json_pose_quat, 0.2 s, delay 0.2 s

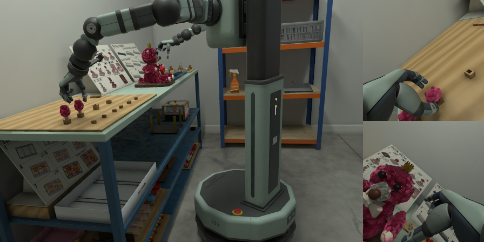R 648 -92 963, 28 41 -87, 78 43 46, 60, tips 12 -10 103, 13 89 104, 6 36 62, -8 34 55. L 267 690 857, 12 -21 -97, -86 -51 0, 45, tips 12 -11 104, 20 -68 106, 5 -68 105, -8 -34 55. Base. Camera -654 1120 1026, 66 -69 -28, -73 -68 -7
{"right": {"position": [0.648, -0.092, 0.963], "rotation": [0.025, 0.467, 0.846, 0.258], "gripper": 0.060, "thumb": [0.012, -0.010, 0.103], "index": [0.013, 0.089, 0.104], "middle": [0.006, 0.036, 0.062], "ring": [-0.008, 0.034, 0.055]}, "left": {"position": [0.267, 0.690, 0.857], "rotation": [0.062, 0.863, -0.489, 0.106], "gripper": 0.045, "thumb": [0.012, -0.011, 0.104], "index": [0.020, -0.068, 0.106], "middle": [0.005, -0.068, 0.105], "ring": [-0.008, -0.034, 0.055]}, "base": [0.000, 0.000, 0.000]}

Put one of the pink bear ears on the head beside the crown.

{"right": {"position": [0.647, -0.092, 0.963], "gripper": 0.061}, "left": {"position": [0.269, 0.686, 0.842], "thumb": [0.012, -0.010, 0.104], "index": [0.020, -0.069, 0.106], "ring": [-0.008, -0.034, 0.054]}}
